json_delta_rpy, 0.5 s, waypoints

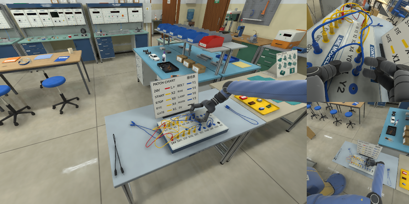R 814 -336 65, -21 78 -59, 88 41 23, 23, tips 0 -24 158, 15 22 160, -15 22 160. Base. Head -2 38. Camera 144 -11 752, 78 -2 -62, -3 -100 0

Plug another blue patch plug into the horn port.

{"arm": {"position": {"x": 5.5, "y": -12.6, "z": -1.8}, "rotation": {"roll": 0.1, "pitch": 0.6, "yaw": 0.0}, "grip": 0.14, "thumb": {"thumb_x": 0.0, "thumb_y": 1.4, "thumb_z": 0.8}, "index": {"index_x": 0.0, "index_y": -0.6, "index_z": 0.6}, "middle": {"middle_x": 0.0, "middle_y": -1.0, "middle_z": 0.0}}}
